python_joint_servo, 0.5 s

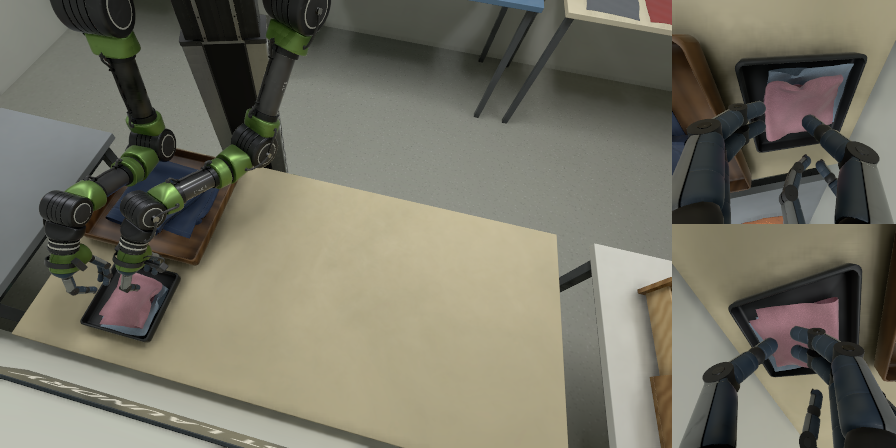R joints 17 5 114 -6 -70 -161, 560 -361 106, 21 5 -98, -83 54 -15, 14, tips 0 -16 145, 12 15 147, -12 14 147. L joints -45 28 81 -9 -58 -158, 553 -244 106, 10 -21 -97, 88 -44 18, 40, tips 0 29 145, 12 -28 147, -12 -28 147. Torso joints 607. Base. Camera 911 208 1016, -46 8 -88, 10 99 3
right.servo_j([0.295, 0.091, 1.993, -0.099, -1.225, -2.815])
right.gripper.move(0.014)
right.move_thumb(0.000, -0.016, 0.145)
right.move_index(0.012, 0.015, 0.147)
right.move_middle(-0.012, 0.014, 0.147)
left.servo_j([-0.784, 0.492, 1.407, -0.162, -1.019, -2.761])
left.gripper.move(0.040)
left.move_thumb(0.000, 0.029, 0.145)
left.move_index(0.012, -0.028, 0.147)
left.move_middle(-0.012, -0.028, 0.147)
torso.move(0.607)
base.move(0.000, 0.000, 0.000)

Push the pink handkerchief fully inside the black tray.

right.servo_j([0.298, 0.065, 2.047, -0.103, -1.248, -2.826])
right.move_index(0.012, 0.016, 0.147)
right.move_middle(-0.012, 0.015, 0.147)
left.servo_j([-0.786, 0.484, 1.445, -0.162, -1.052, -2.766])
